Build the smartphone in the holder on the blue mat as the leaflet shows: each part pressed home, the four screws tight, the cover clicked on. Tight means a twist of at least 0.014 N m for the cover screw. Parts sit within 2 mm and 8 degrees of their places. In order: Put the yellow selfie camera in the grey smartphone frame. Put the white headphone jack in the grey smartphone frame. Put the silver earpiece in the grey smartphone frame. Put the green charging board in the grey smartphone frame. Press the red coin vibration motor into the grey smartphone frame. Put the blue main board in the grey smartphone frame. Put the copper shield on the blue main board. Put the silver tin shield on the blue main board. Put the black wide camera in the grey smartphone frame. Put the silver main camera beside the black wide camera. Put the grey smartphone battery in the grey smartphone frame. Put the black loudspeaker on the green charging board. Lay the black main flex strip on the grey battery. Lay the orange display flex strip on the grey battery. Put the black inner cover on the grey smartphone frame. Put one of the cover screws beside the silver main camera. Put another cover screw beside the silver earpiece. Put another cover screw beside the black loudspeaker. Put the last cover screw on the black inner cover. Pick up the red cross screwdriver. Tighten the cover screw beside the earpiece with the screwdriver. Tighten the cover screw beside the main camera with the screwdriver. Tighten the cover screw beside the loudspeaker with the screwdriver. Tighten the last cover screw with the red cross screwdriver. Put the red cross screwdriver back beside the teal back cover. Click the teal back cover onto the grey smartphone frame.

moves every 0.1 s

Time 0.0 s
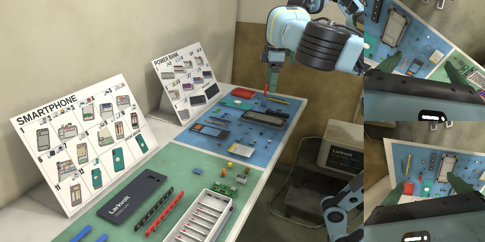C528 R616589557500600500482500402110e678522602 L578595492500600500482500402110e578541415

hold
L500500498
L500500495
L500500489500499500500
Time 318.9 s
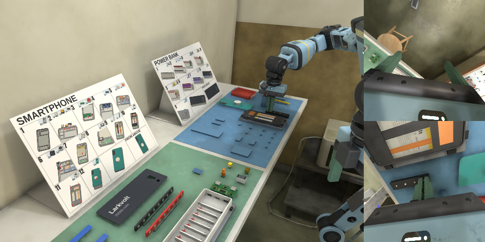C528 R601648553500600500414500551004e669571582 L578599353500600500507500400110e626558294

hold
hold
hold
R500500500
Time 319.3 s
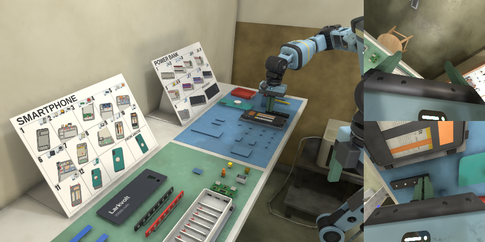C528 R601648553500600500414500551004e669571582 L578599353500600500507500400110e626558294

R500499500
R500498500
R500498500
R500498500
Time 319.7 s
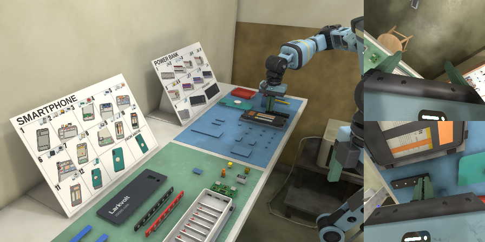C528 R601648553501600500414500552004e669571582 L578599353500600500507500400110e626558294

R500497500
hold
R500498500
hold
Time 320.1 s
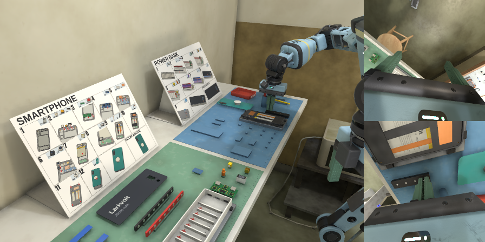C528 R601647553501600500414500551004e669570582 L578599353500600500507500400110e626558294

R500499500
hold
hold
R500498500
R499495500
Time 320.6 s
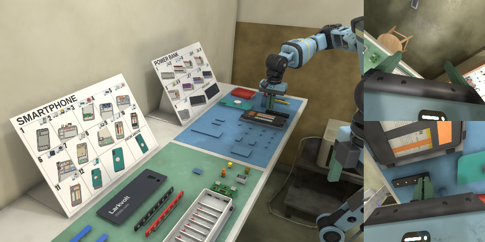C528 R601646553501600500414500551004e669570582 L578599353500600500507500400110e626558294

R498490500
R495487498
R487489494
R479494490
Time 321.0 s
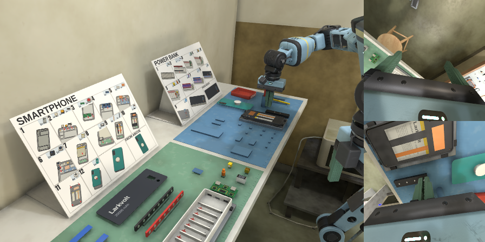C528 R597641551500600500414500551004e667571582 L578599353500600500507500400110e626558294

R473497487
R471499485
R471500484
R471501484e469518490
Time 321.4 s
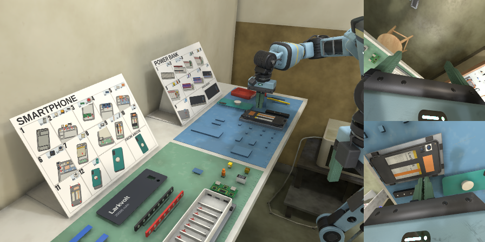C528 R585641544501600500414501551004e656582579 L578599353500600500507500400110e626558294

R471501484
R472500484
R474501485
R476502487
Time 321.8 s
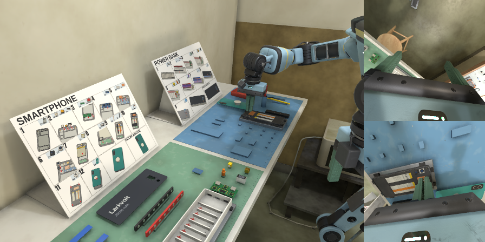C528 R573641538501600500414501552004e643588574 L578599353500600500507500400110e626558294

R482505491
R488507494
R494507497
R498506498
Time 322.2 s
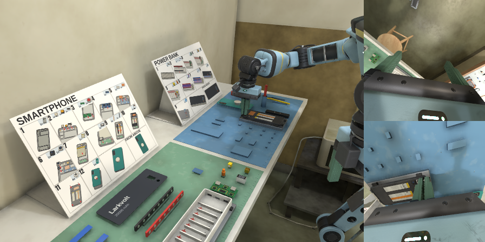C528 R568644535501600500414501551004e637591571 L578599353500600500507500400110e626558294

R500504500
hold
hold
R501500500
hold
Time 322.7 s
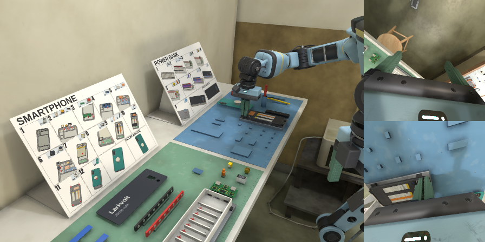C528 R569644535501600500414500551004e637591571 L578599353500600500507500400110e626558294

hold
hold
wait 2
R500501500
hold
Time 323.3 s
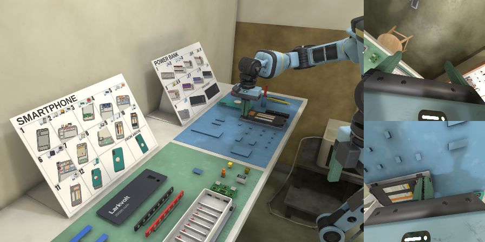C528 R569645535501600500414500551004e637591571 L578599353500600500507500400110e626558294

R499501499
hold
R500500500
hold
R500500500500501500508
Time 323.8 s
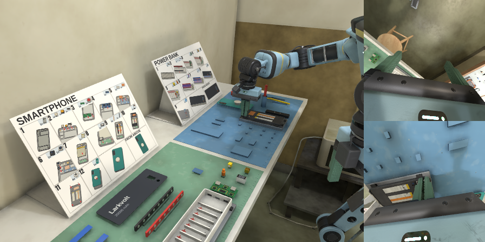C528 R569645535501600500414500551004e637592570 L578599353500600500507500400110e626558294

hold
hold
hold
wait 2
R500497500
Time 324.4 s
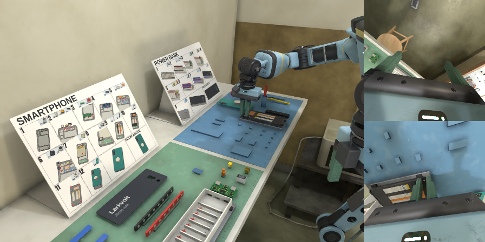C528 R569645535501600500415500552012e637592570 L578599353500600500507500400110e626558294

R501495500
R503492502
R508491504
R516493507
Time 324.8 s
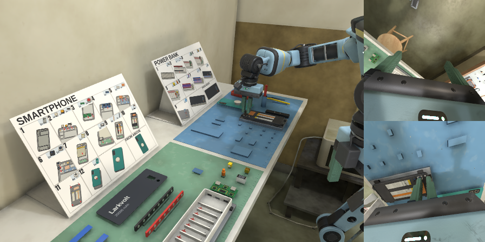C528 R571641536500600500415500552012e638590572 L578599353500600500507500400110e626558294

R523497509500499500500
R527499510
R528500511
R529500511
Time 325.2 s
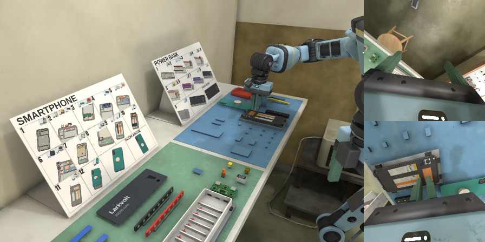C528 R583641541500600501414500551012e649585577 L578599353500600500507500400110e626558294

R530500512
R529500512
R529500512
R529500510
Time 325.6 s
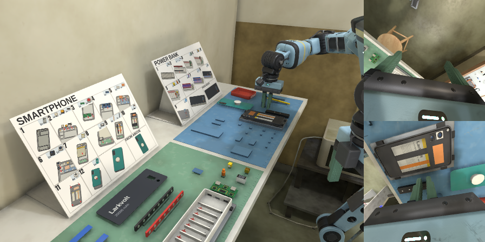C528 R596641546500600501414500551012e662576581 L578599353500600500507500400110e626558294

R528501509
R526505508
R522510506
R513514504
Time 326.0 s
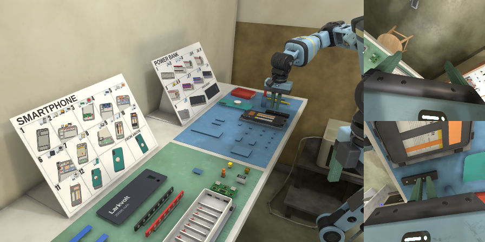C528 R606644549500600500414500551012e671567583 L578599353500600500507500400110e626558294

R503514501
R500511500
R500507501
hold
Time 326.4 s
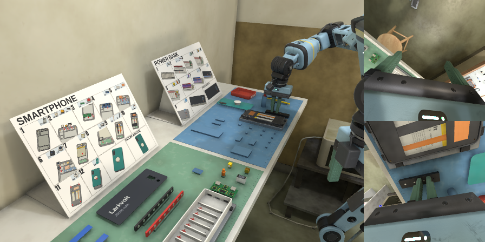C528 R606648549500600500414500552012e671568582 L578599353500600500507500400110e626558294

R500501500
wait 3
R501500499500500500495
hold
hold
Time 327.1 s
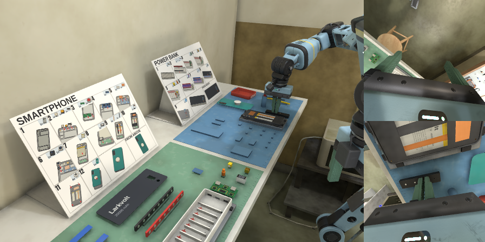C528 R607648549500600500414500551004e671568582 L578599353500600500507500400110e626558294

R500500500500500500497
hold
hold
R500500500500500500514
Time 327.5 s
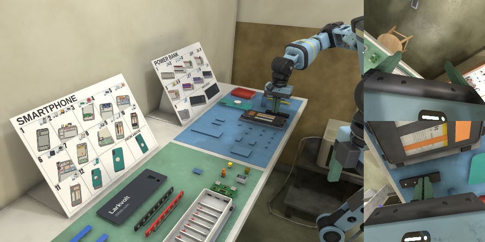C528 R607648549500600500414500551003e671568582 L578599353500600500507500400110e626558294

R500500500500500500504
hold
hold
hold
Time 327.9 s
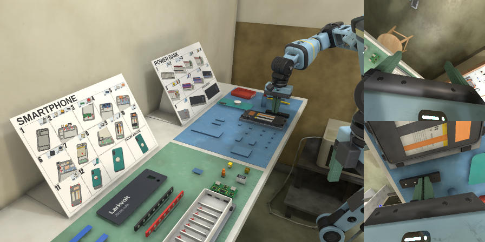C528 R607648549500600500414500551004e671568582 L578599353500600500507500400110e626558294

R500500500500500500497
hold
hold
R500500500500500500515
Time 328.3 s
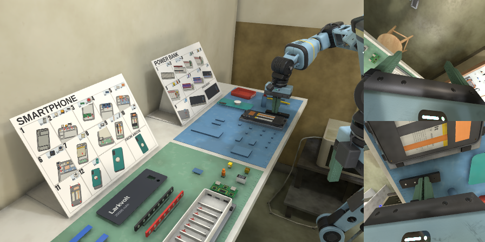C528 R607648549500600500414500551003e671568582 L578599353500600500507500400110e626558294

R500500500500500500504
hold
hold
hold
